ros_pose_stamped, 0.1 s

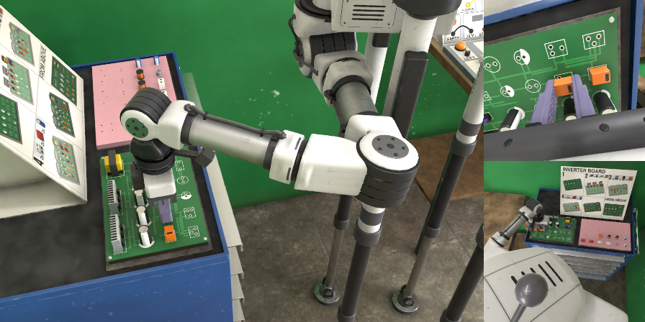R 522 302 999, 0 1 -100, -32 95 1, 21. Base. Camera 308 914 1732, 8 -71 -70, -100 -10 -2
pose: {position: {x: 0.5220, y: 0.3024, z: 0.9995}, orientation: {x: 0.163, y: -0.987, z: -0.003, w: 0.000}}
gripper: {position: 0.0209}
base: {forward: 0.0000, left: 0.0000, turn_left: 0.000}

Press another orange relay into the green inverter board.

pose: {position: {x: 0.5216, y: 0.3027, z: 0.9988}, orientation: {x: 0.163, y: -0.987, z: -0.002, w: 0.001}}
gripper: {position: 0.0000}
base: {forward: -0.0001, left: 0.0001, turn_left: 0.000}
